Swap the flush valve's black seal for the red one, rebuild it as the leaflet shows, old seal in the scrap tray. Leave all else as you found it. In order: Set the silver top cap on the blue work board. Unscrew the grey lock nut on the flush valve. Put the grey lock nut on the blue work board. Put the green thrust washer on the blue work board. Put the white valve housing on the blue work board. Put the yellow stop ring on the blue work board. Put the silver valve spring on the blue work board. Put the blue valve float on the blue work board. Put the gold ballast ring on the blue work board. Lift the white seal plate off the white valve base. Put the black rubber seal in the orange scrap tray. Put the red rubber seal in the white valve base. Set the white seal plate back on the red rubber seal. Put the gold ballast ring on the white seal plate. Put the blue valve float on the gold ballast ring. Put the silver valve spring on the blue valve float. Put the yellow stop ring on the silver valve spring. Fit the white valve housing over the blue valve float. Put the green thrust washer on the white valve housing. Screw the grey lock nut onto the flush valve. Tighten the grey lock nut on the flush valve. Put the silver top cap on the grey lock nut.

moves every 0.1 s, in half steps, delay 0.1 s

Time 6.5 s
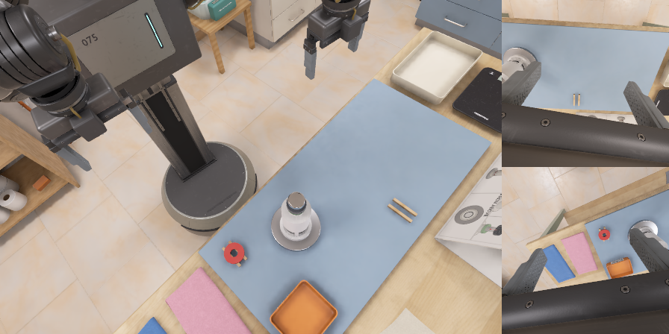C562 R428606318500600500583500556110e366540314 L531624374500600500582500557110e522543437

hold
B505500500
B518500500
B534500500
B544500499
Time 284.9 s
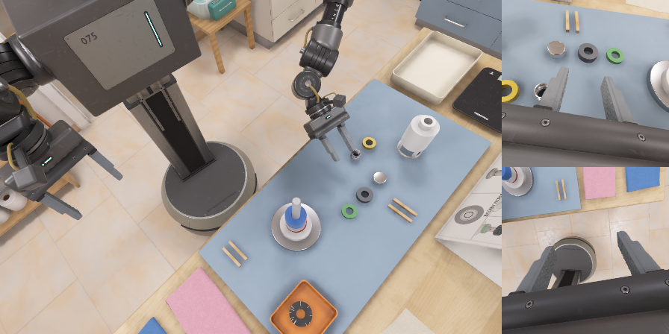C562 R420613298520596483435500424080e344542309 L547687353546555430416500445044e549617453

L540530524
L530538514
L520540508e496528506
L512534504e496528502
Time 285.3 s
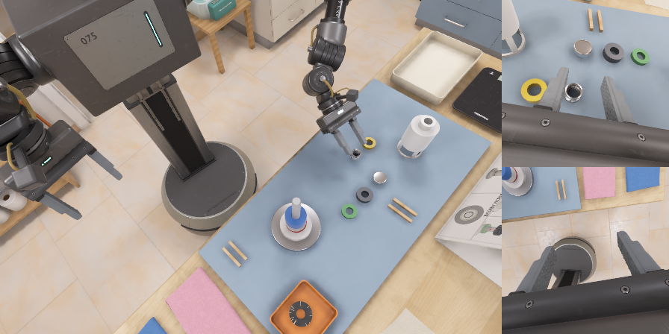C562 R420613298520596483435500424080e344541309 L555694358547555431417500444044e549621457

L506520502
L502508500
hold
hold
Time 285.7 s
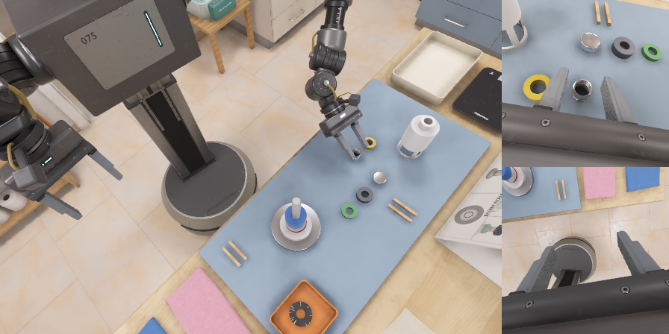C562 R420613298520596483435500424080e344541309 L556697358547555431417500444044e548623457

hold
hold
L498500498
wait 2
L500500500
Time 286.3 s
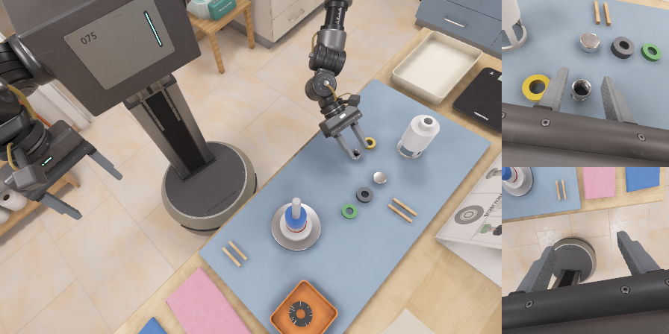C562 R420613298520596483435500424080e344541309 L556697358547555431417500444044e549623457

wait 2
L502508500
L502516500500500500503
L502520500
L500518500
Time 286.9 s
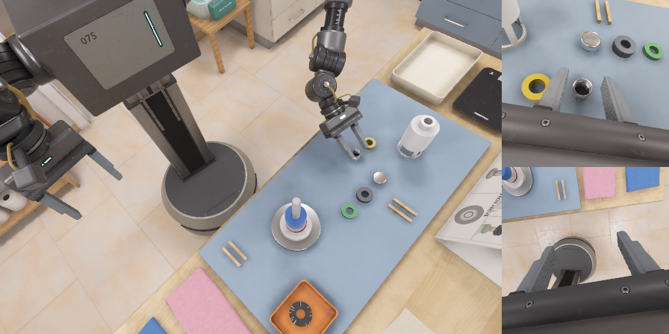C562 R420613298520596483435500424080e344541309 L556699358547555431417500444044e548625456

L500516500500500500497
L500514500
L502510500
L500508500
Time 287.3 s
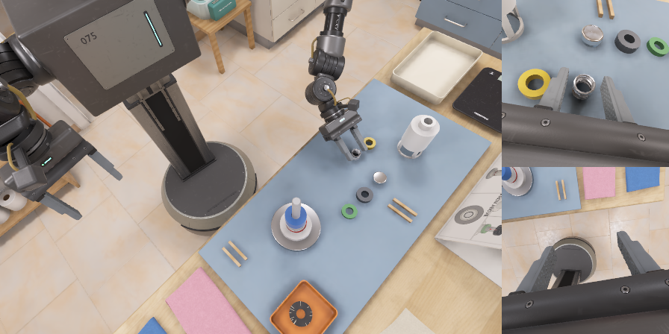C562 R420613298520596483435500424080e344541309 L556702357547555431417500444042e548626455

L500504500
L500502500
hold
L500500500500500500497
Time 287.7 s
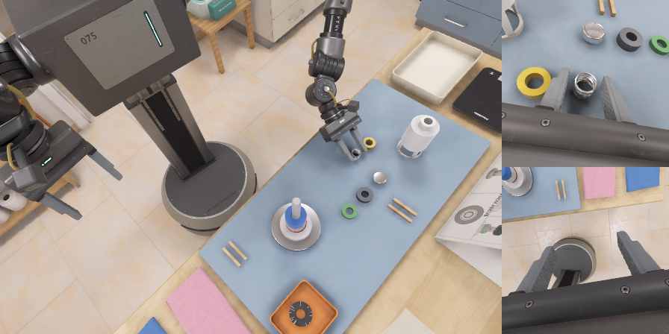C562 R420613298520596483435500424080e344541309 L557703357547555431417500444042e548627455

hold
hold
L500500500500500500497
hold
L498500500500500500497
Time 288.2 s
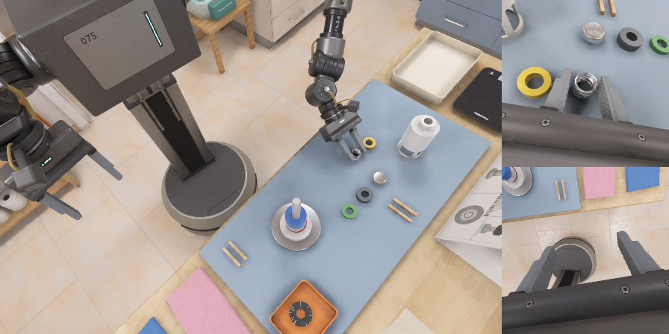C562 R420613298520596483435500424080e344541309 L557703357547555431417500444036e548627455

hold
L500498500500500500497
hold
L500500500500500500497
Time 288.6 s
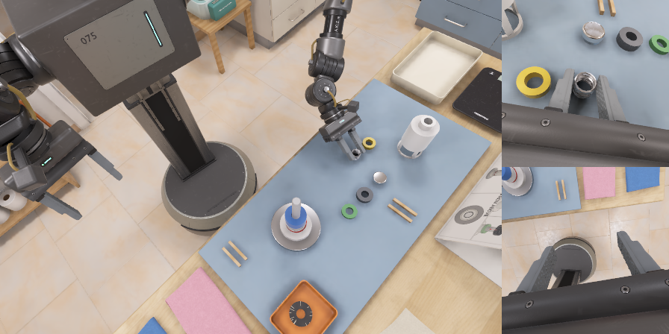C562 R420613298520596483435500424080e344541309 L557703357547555431417500444030e548627455

hold
L500500500500500500497
hold
L500498500500500500497
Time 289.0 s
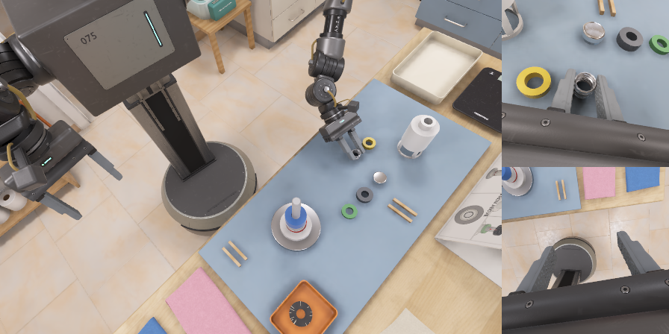C562 R420613298520596483435500424080e344541309 L557703357547555431417500444026e548627455

hold
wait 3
L500486500
L500470500
L500452500
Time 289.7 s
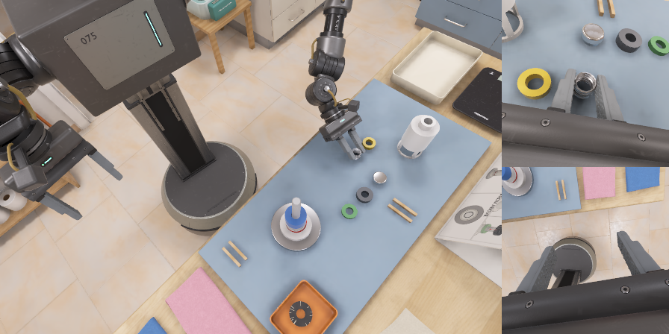C562 R420613298520596483435500424080e344541309 L557701357547555431417500444026e548625456

L500442500
L498436496
L494432488e504462506
L488424478500504500500e504456496
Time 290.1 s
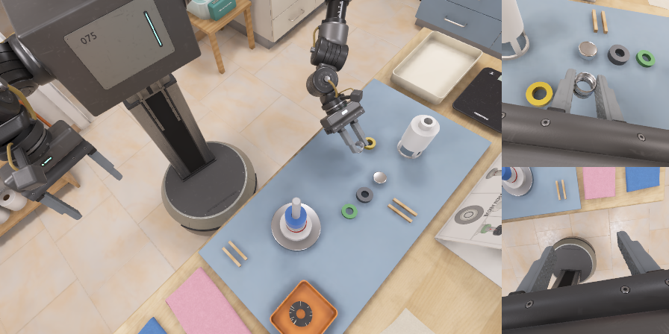C562 R420613298520596483435500424080e344541309 L556689357547555431417500444026e549619459

L484414470e506450488
L482408466500506500500e504448482
L480402462500506500500
L478404464502506500500
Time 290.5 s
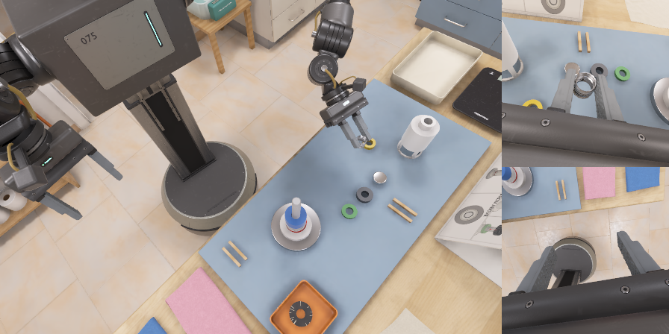C562 R420613298520596483435500424080e344542309 L553672350544554429415500447026e550609456

L476404464500506500500
L470414460500506500500
L464424454500506500500
L455440448502504500500e491442428
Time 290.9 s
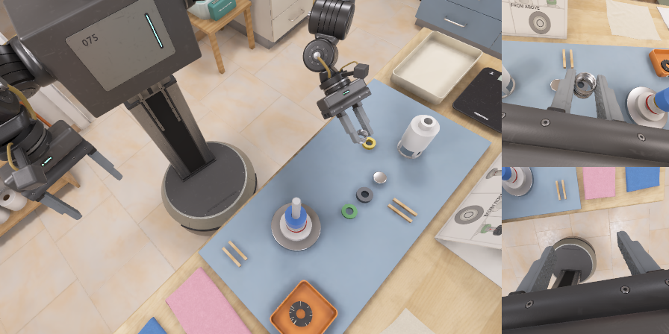C562 R420613298520596483435500424080e344542309 L548655343541554427413500451026e549599448

L449456445502504500500e487446420
L441472441500504500500
L439486441500504500500
L437488439500504500500
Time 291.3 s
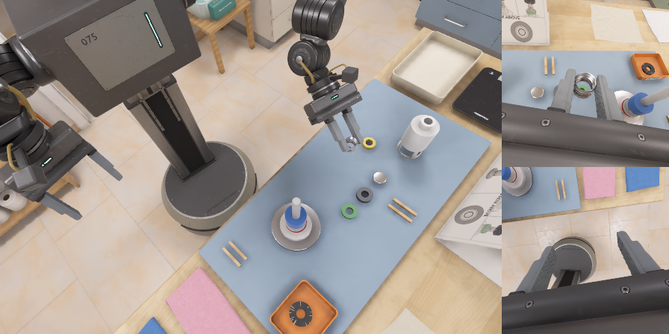C562 R420613298520596483435500424080e344542309 L537648332539554426412500453026e547591432

L437492441500504500500
L437494443500504500500
L435496445500504500500e465476416
L435496445500504500500
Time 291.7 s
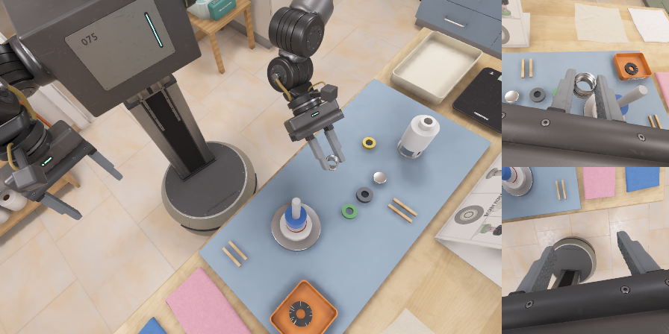C562 R420613298520596483435500424080e344542309 L525647320537555425410500456026e541587415

L437494443500504500500
L441498445500504500500
L446496449500504500500
L458500464
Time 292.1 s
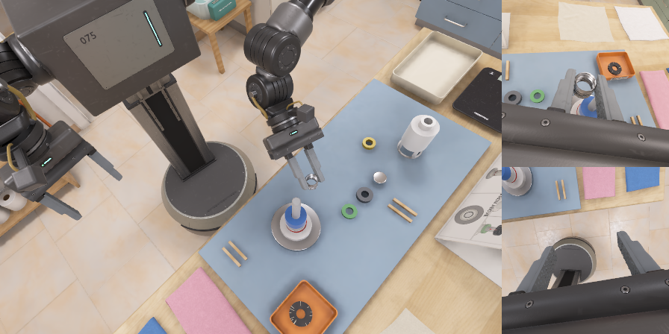C562 R420613298520596483435500424080e344541309 L513647310535555424409500458026e533585401

L468504476500502500500
L480512486
L486516490
L490518494
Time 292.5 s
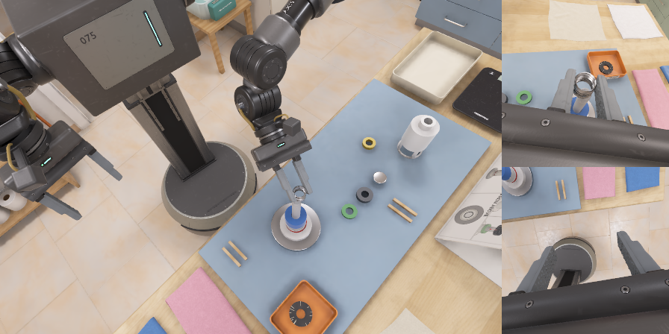C562 R420613298520596483435500424080e344541309 L508648306535555424409500459026e530586395

L492516496e492504488
L494510498
hold
hold
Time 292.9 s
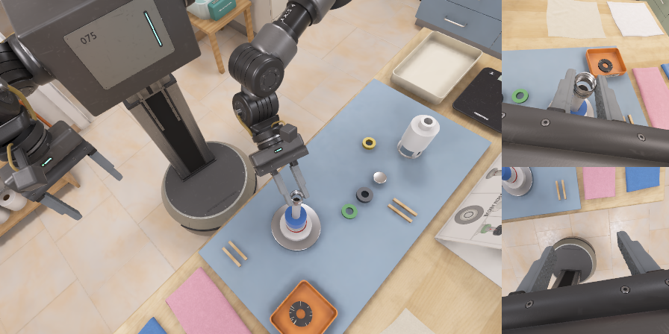C562 R420613298520596483435500424080e344541309 L507651305535555424409500459026e529587394

hold
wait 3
L500502500
L502504500
L502508500
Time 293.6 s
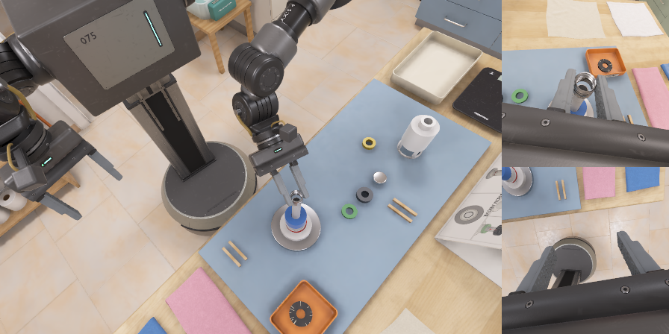C562 R420613298520596483435500424080e344541309 L507651305534555424409500459026e529587394

L502510500
L500512500
L500512500
L498512502
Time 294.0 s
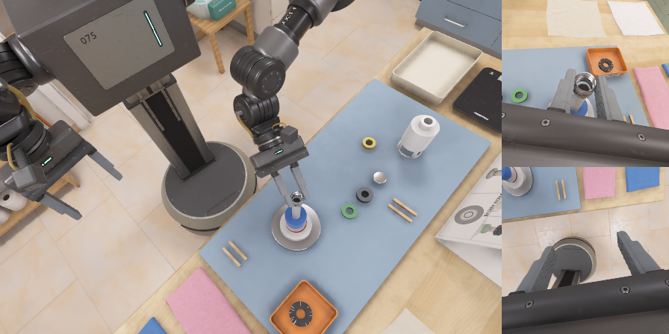C562 R420613298520596483435500424080e344541309 L508653305534555424409500459026e529588394

L498510502
L500510502
L500510500
L500510500
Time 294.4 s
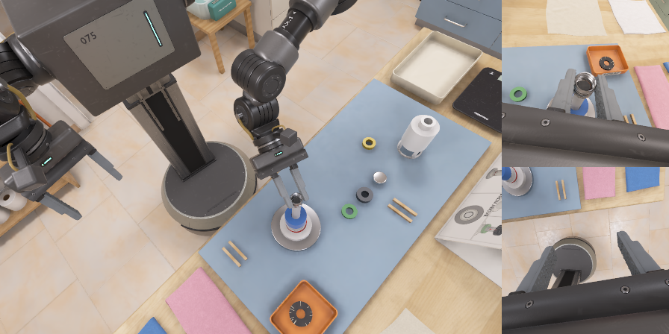C562 R420613298520596483435500424080e344541309 L507655305534555424409500459026e530590393

L500510502
L500510502
L500510502
hold
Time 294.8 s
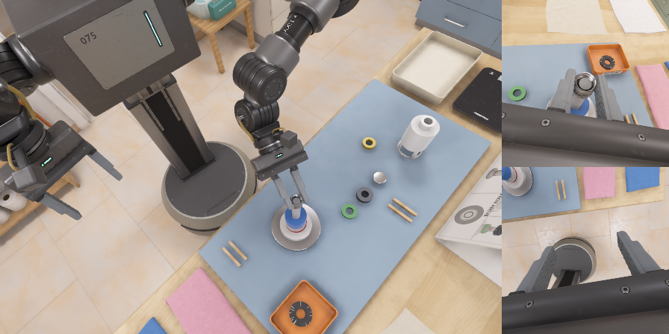C562 R420613298520596483435500424080e344541309 L507657305534555424409500459026e530592393

L500502500
hold
hold
L500510500
L500522500
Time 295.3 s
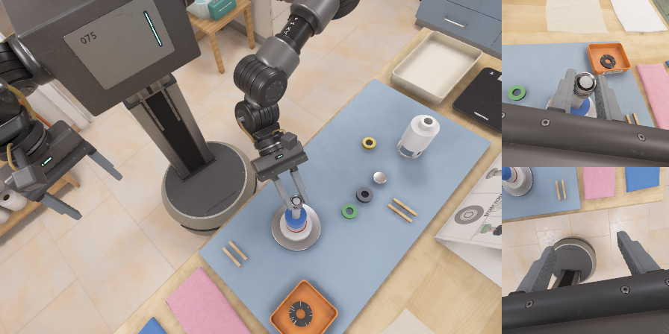C562 R420613298520596483435500424080e344541309 L507658305534555424409500459026e530592393

L500530500
L500530500
L500530502
L502530502
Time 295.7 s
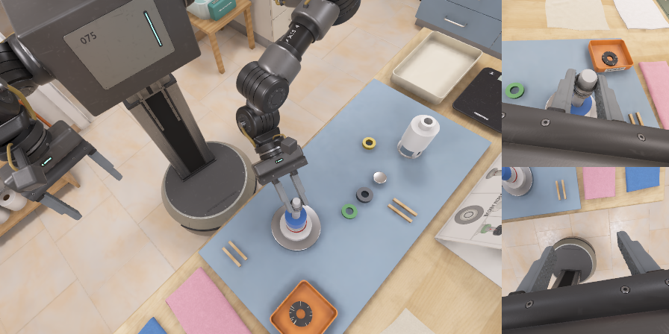C562 R420613298520596483435500424080e344541309 L507663305534555424409500459026e530597393

L500532502
L500532502e500518496
L500532502
L502530502
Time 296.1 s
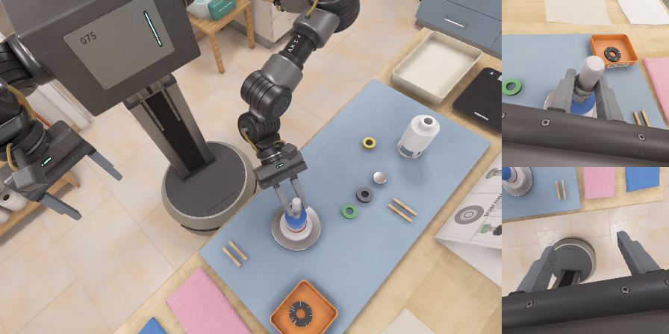C562 R420613298520596483435500424080e344542309 L507669305535555424409500459026e531601392

L500528502
L500526502
L500518502
hold
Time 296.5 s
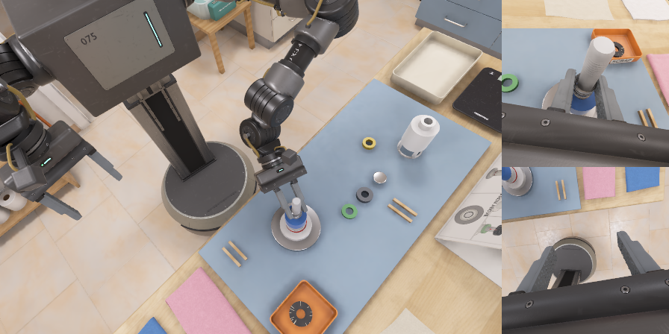C562 R420613298520596483435500424080e344542309 L507675305534555424409500459026e531604392

hold
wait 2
L500502500
hold
L500504500
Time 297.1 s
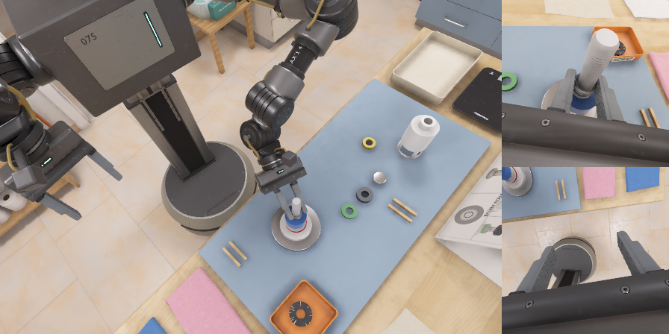C562 R420613298520596483435500424080e344542309 L508676305534555424409500459026e531605392

L500504500
L500506502
L500506502
hold
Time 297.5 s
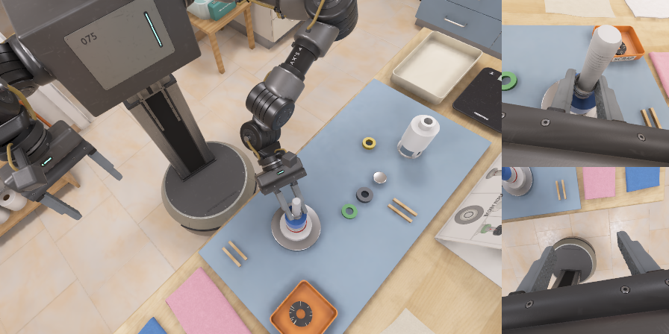C562 R420613298520596483435500424080e344542309 L508676305534555424409500459026e531605392

L500504500
hold
hold
hold
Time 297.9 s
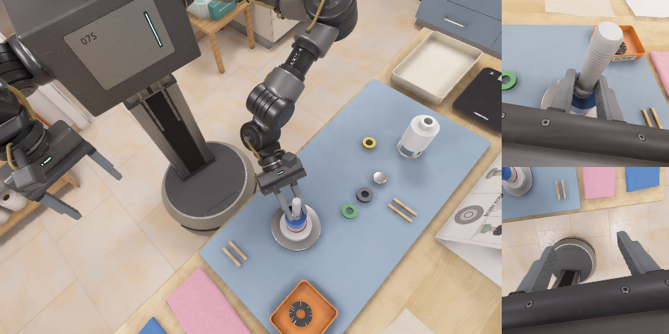C562 R420613298520596483435500424080e344542309 L508677305535554424409500459026e531606392

L500502502
L500500502500500500518
hold
hold
hold
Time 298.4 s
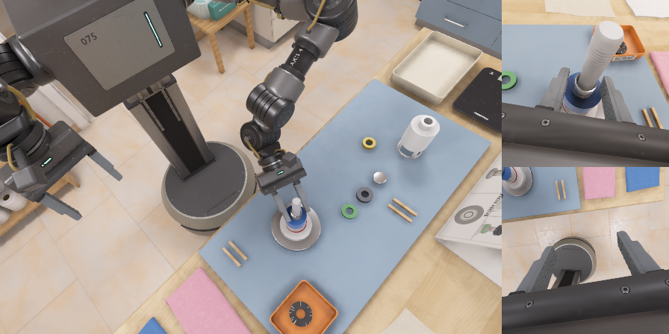C562 R420613298520596483435500424080e344542309 L508677305535554424409500459044e531606392

hold
hold
L494496510
L490492524
L486488536
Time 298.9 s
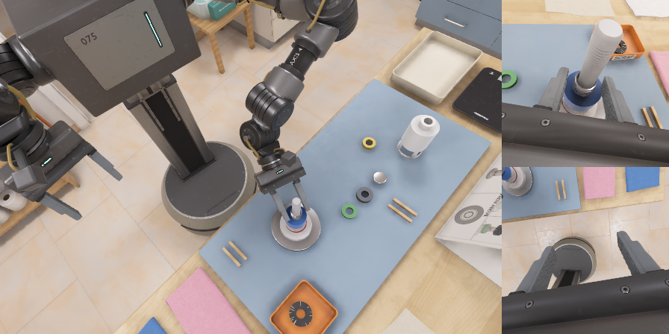C562 R420613298520596483435500424080e344542309 L507676307534555424409500459044e531605393

L484488542
L494492546
L511498552500498500505e518492522
L537506556500496500500e532496546
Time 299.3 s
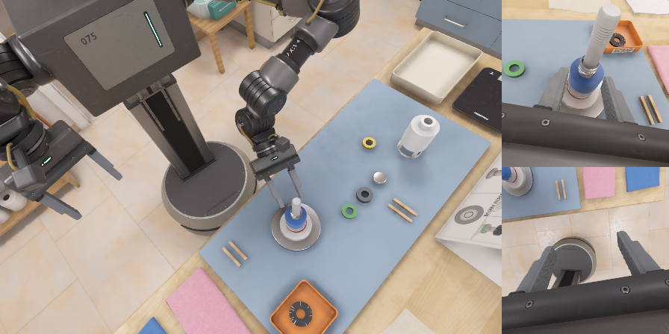C562 R420613298520596483435500424080e344542309 L505675316535554424409500459044e533604396

L557512559500494500503e543504570
L573518563500494500500e553514597
L577520563500494500500e553518607
L579522565500494500500e547522614
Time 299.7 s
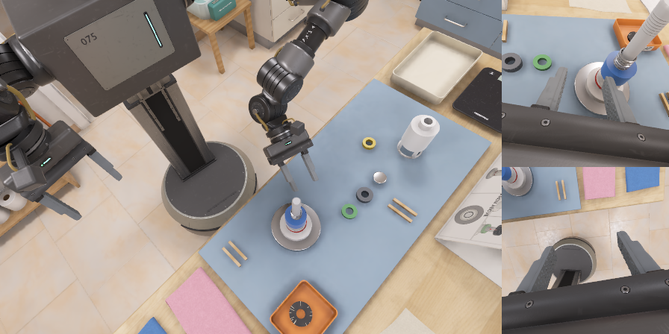C562 R420613298520596483435500424080e344542309 L518678328538554425411500455047e542606412

L577516561500494500503
L575518561500494500500
L575516561500494500500
L577514563500494500500
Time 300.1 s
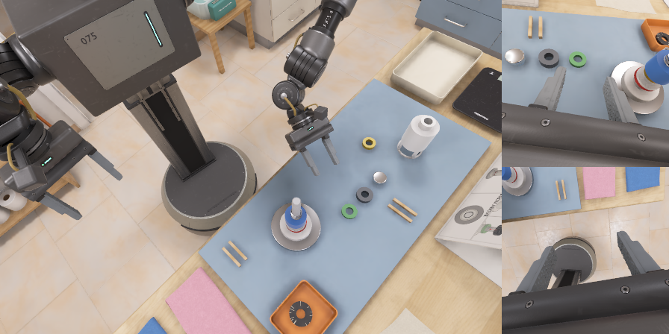C562 R420613298520596483435500424080e344542309 L533681340541555427413500451050e549610433

L577514563500494500503
L575514563498494500500e505528604
L575516561498494500500e499530600
L573518561500494500500
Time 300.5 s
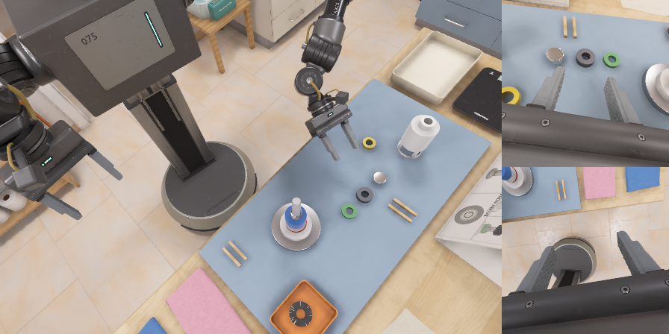C562 R420613298520596483435500424080e344542309 L548684352544555429415500447053e550615453

L571518561500494500500
L567524557500494500500
L564526551500494498505
L552530537
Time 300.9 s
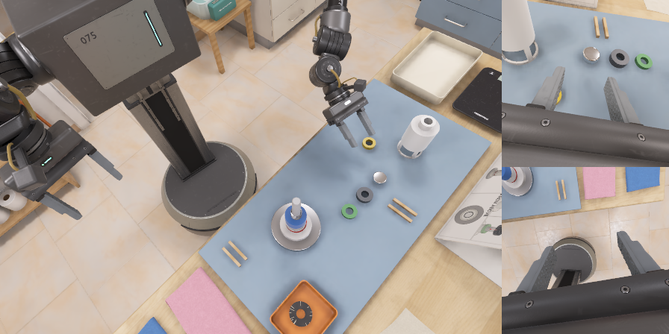C562 R420613298520596483435500424080e344541309 L561688363547555431417500444053e548617466

L538534524
L526540514
L518542508
L510542502
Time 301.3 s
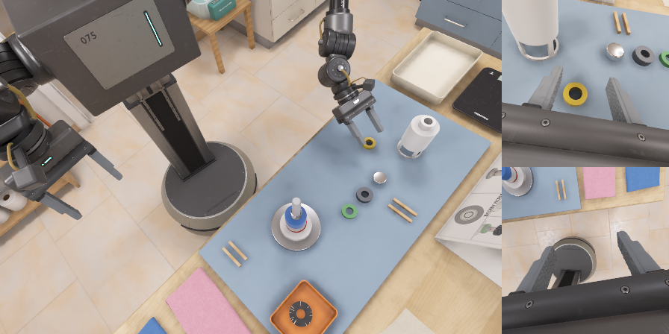C562 R420613298520596483435500424080e344541309 L567696367547554431417500444058e548620467

L506534500
L502520500500500500503
hold
hold
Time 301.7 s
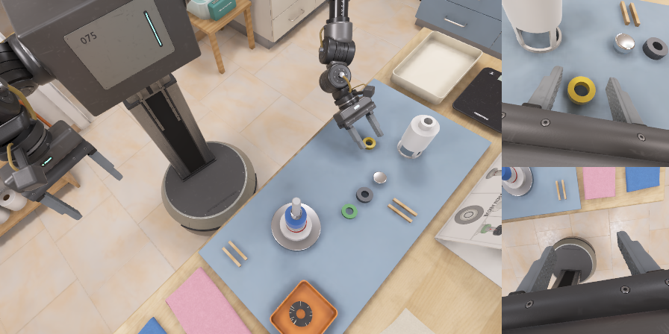C562 R420613298520596483435500424080e344541309 L568701367547554431417500444062e548622465

L500498500500500500497
hold
hold
L500500500
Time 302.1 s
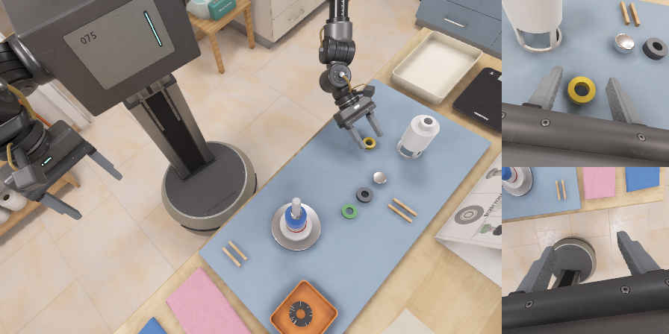C562 R420613298520596483435500424080e344541309 L568700367547555431417500444059e548622465

L500500500500500500497
hold
hold
L498508502
L498516502
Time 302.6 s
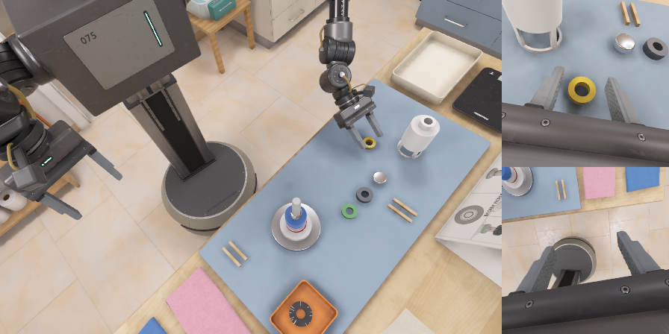C562 R420613298520596483435500424080e344541309 L568701367547554431417500444056e548622465

L500518502
L500514502500500502503
L500510502
L500506500
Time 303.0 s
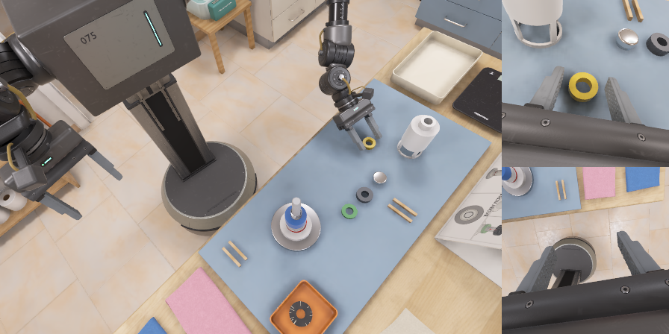C562 R420613298520596483435500424080e344541309 L568704367547555431417500444058e547624464

L500504500500500500496
hold
hold
L498500500500500500495
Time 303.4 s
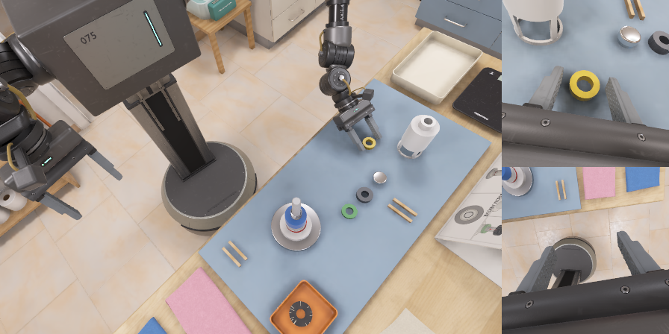C562 R420613298520596483435500424080e344541309 L568704367547555431417500444054e547624464

hold
L500500500500500500495
hold
L500500500500500500495
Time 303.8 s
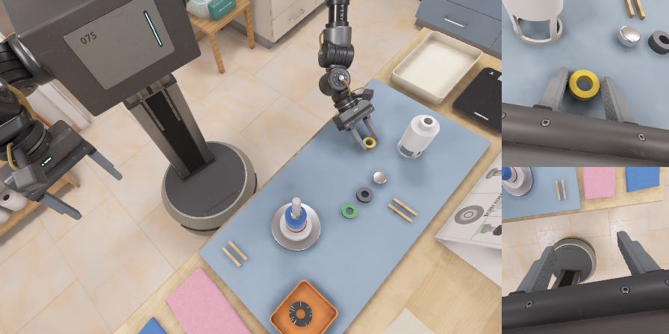C562 R420613298520596483435500424080e344541309 L568705367547555431417500444044e547624464

hold
L498498500500500500495
hold
L500498500498500500495
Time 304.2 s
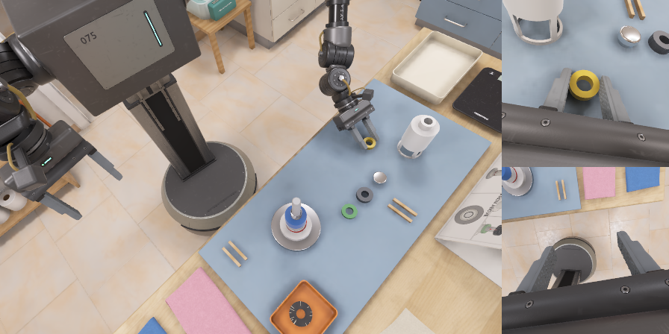C562 R420613298520596483435500424080e344541309 L568704367547555431417500444037e547624464

hold
L500500502500500500495
L500500500
L500500500
